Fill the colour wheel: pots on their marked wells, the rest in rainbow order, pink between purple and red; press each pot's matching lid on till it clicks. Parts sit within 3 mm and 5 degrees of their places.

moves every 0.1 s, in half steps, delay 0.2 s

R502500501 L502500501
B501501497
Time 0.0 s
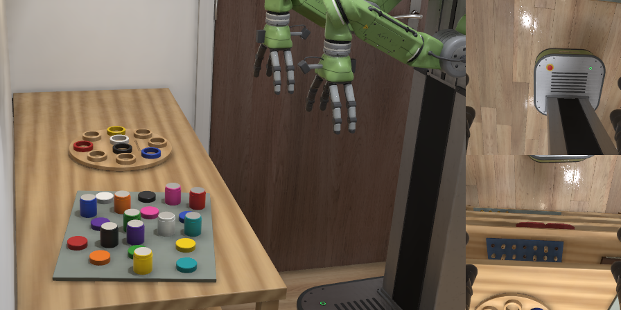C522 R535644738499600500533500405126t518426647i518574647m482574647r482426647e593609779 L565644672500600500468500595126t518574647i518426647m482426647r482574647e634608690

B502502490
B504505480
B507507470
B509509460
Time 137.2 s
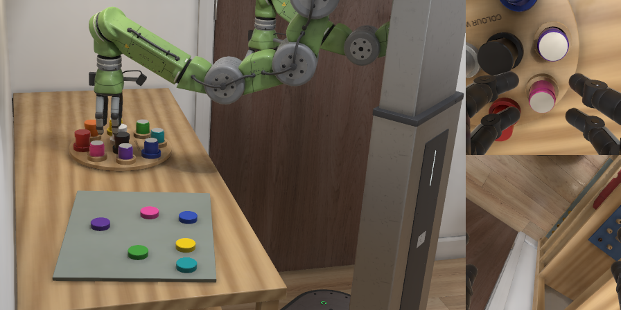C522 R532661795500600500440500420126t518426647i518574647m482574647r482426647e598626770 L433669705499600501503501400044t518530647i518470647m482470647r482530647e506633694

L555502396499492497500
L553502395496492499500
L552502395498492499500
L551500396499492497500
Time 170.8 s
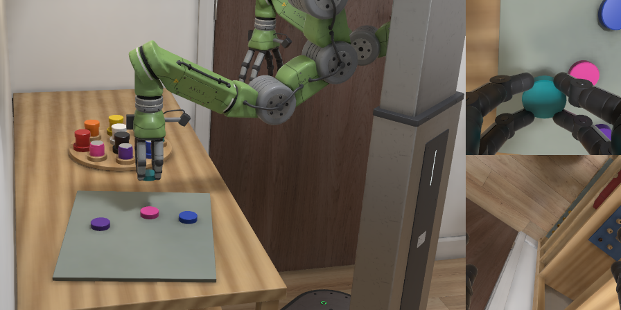C522 R532661795500600500440500420126t518426647i518574647m482574647r482426647e598626770 L461674652500600499517499401016t520516645i518484645m482484645r482517645e530638678

L485498610502508501500
L487498609502508501500
L488498607502510501500
L492496606502510501500
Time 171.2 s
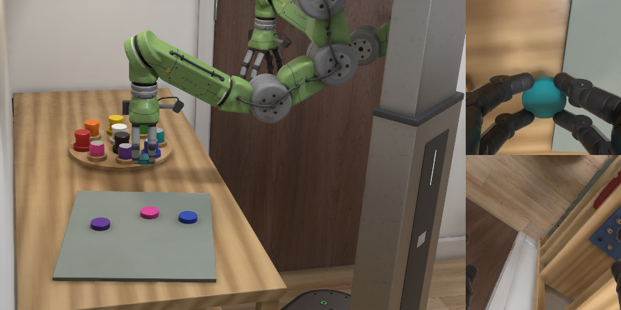C522 R532661795500600500440500420126t518426647i518574647m482574647r482426647e598626770 L457674671500600499511499401016t520516645i518484645m482484645r482517645e529639684

L498498608502510501500
L504498610502510501500
L506498611502510501500i501530484m501528486r501470485
L508498609503508499500i501530484m501528486r501470485
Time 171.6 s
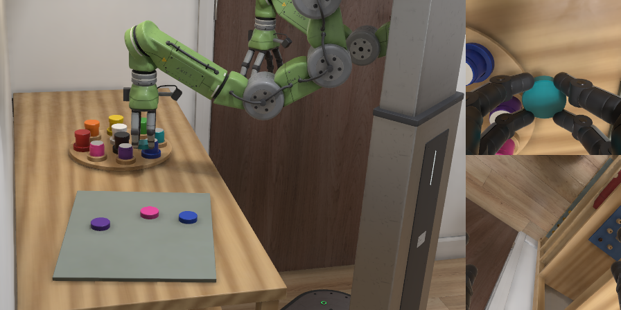C522 R532661795500600500440500420126t518426647i518574647m482574647r482426647e598626770 L455674697500600499503499400016t520516645i518484645m482484645r482517645e527639689

L512498604502508501500i501530484m501528486r501470485
L515496599502510501500i501530484m501528485r501470485
L518498591502510501500i501530484m501528485r501470485
L515504567502508501500i501530484m502528485r501470485
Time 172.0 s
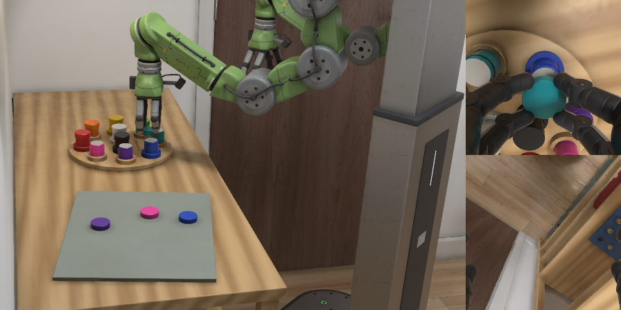C522 R532661795500600500440500420126t518426647i518574647m482574647r482426647e598626770 L456674720500600499497499400016t520516645i518484645m482484645r482517645e524639696

L511512539502506501500i502530484m502528486r502470485
L507514517i502530484m502528486r502470485
L505514506i502530484m502528486r502470485
L503508499502500501500i502531484m502528486r502470485
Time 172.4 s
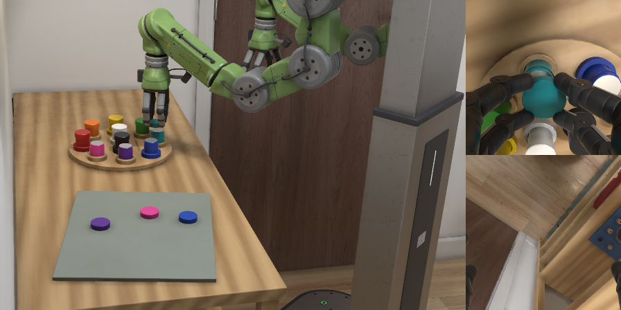C522 R532661795500600500440500420126t518426647i518574647m482574647r482426647e598626770 L459675735500600499491499400016t520516645i518484645m482484645r482517645e523640702

Li502531484m502528486r502470485
Li502531484m502528486r502470485
Li502530484m502528486r502470485
Li502530484m502528486r502470485
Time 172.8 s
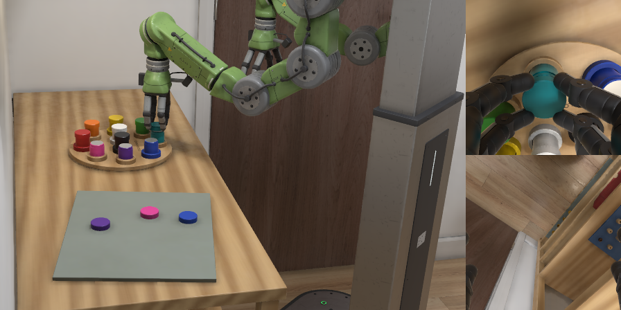C522 R532661795500600500440500420126t518426647i518574647m482574647r482426647e598626770 L459677736500600500490500400016t520516645i518484645m482484645r482517645e524642702

Li502531484m502528486r502470485
Li502531484m502528486r502470485
L503498499i502531484m502528486r502470485
Li502531484m502528486r502470485
Li502531484m502528486r502470485
Lt498483493i502531484m502528486r502470485
Li502531483m502528485r502470484
L503500499i502531483m502528485r502470484
L504502499t498482492i502531483m502528485r502470484
L504508499i502531483m502528485r502470484
L502514501i502531483m502528485r502470484
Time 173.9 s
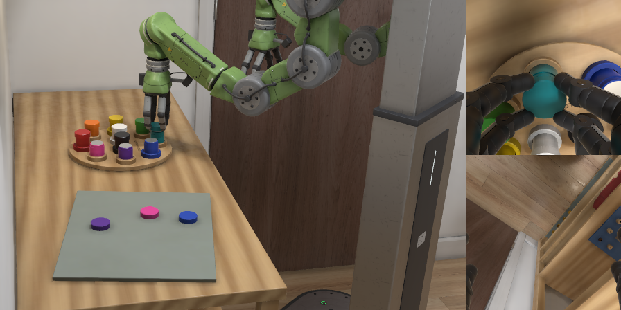C522 R532661795500600500440500420126t518426647i518574647m482574647r482426647e598626770 L459677736500600500490500400016t519516645i518484645m482484645r482517645e524642702

L502520501i502531483m502528485r502470484e502506501
L502522501i502531483m502528485r502470484e504504499
L503518499i502531483m502528486r502470485e505504497
Li502530484m502527486r502469485
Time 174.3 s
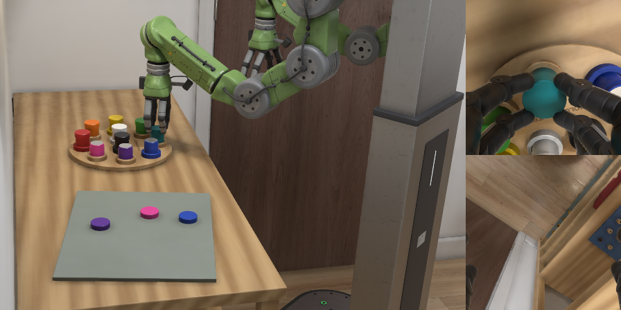C522 R532661795500600500440500420126t518426647i518574647m482574647r482426647e598626770 L460680736500600500490500400016t519516645i518484645m482484645r482517645e524643701

Li502530484m503528486r502469485
Lt499481491i500530485m500528485
hold
L503512499t499490496i500516494m500515494r500484494
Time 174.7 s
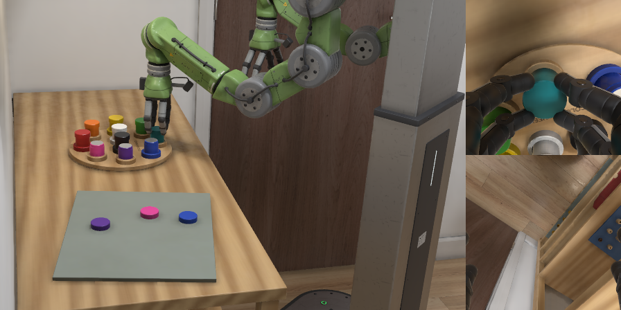C522 R532661795499600500440500420126t518426647i518574647m482574647r482426647e598626770 L460680736499600501490500400016t519516645i518484645m482485645r482518645e524643701

L503506499t499500500i500501500m500501500r500499500
L503500497t500501500i500499500m500499500r500501500
Lt500501500i500498500m500498500r500501500
L503500497t500502500i500498500m500498500r500501500
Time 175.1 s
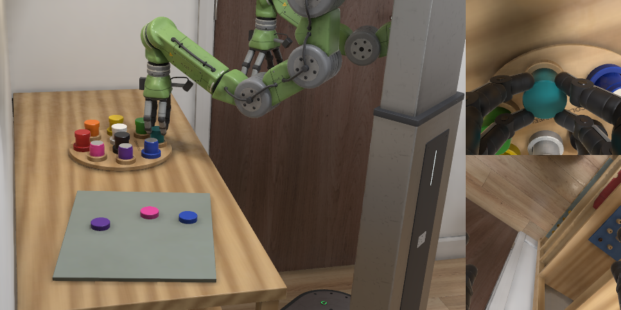C522 R532661795500600500440500420126t518426647i518574647m482574647r482426647e598626770 L460680736499600500490500400018t520518645i518483645m482484645r482519646e524643701

Lt499503500i500498500m500498500r500502500
L503488499t499511501i500489501m500489501r500510501
L503470499t499512501i500487501m500487501r500512501
L503460497t499508501r500509501
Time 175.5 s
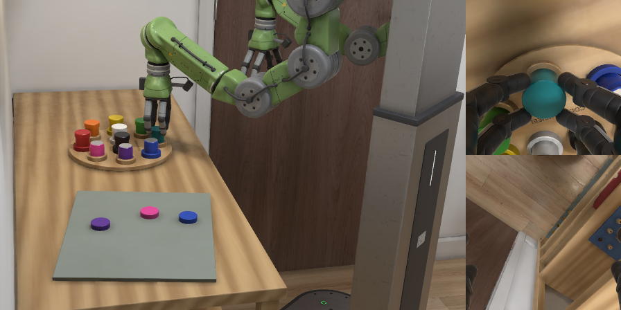C522 R532661795500600500440500420126t518426647i518574647m482574647r482426647e598626770 L460680736500600500490500400024t519520645i518481646m482481645r482521646e525643701

L502462492500498500500i500496500m500496500r500503500
L498474472500496500500m500499500
L492488443500494500500t500499500i500501500
L488498417500494500500
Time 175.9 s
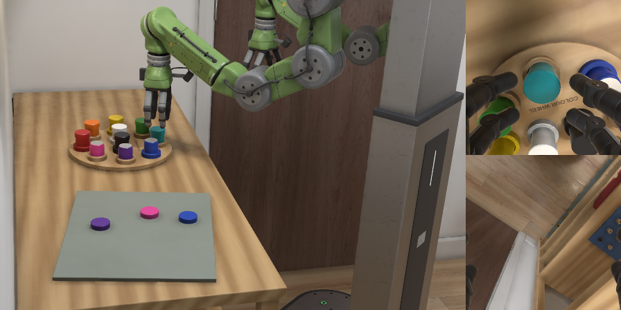C522 R532661795500600500440500420126t518426647i518574647m482574647r482426647e598626770 L460673734500600500491500400045t518530647i518469646m482470646r482530646e524639701

L490500398500492500500
L492500391500492500500
L493502389498492499500
L495502388498492499500
